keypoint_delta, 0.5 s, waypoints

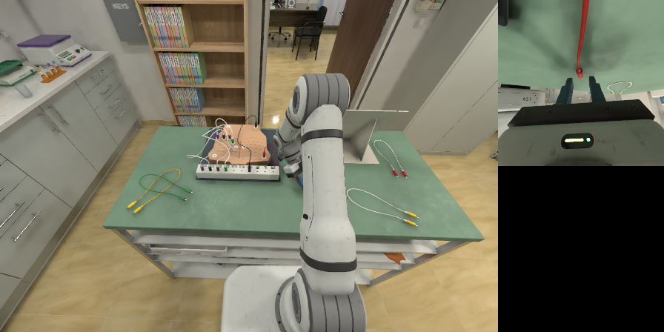R 245 659 480, 47 71 -53, 75 0 66, 30. Base. Head 0 48. Camera 690, 0 74 67, 100 0 0

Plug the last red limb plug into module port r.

R496515498502502502501502503 B500500500
